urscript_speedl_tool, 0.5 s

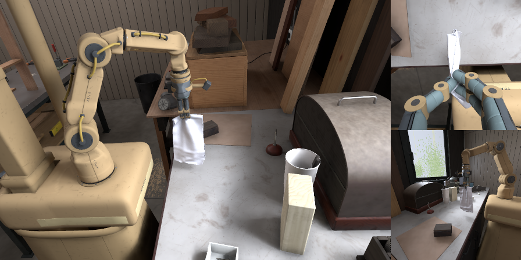R -68 392 707, 0 100 4, -5 4 -100, 0, tips 0 -6 123, 10 3 124, -10 4 124. Camera 644, -5 54 84, 100 9 0

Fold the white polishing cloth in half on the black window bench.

speedl(in_tool([0.000, -0.143, 0.010, -0.09, 0.01, 0.00]), a=5)
rq_move(255)
set_thumb([0.000, 0.000, 0.000])
set_index([0.000, 0.000, 0.000])
set_middle([0.000, 0.000, 0.000])
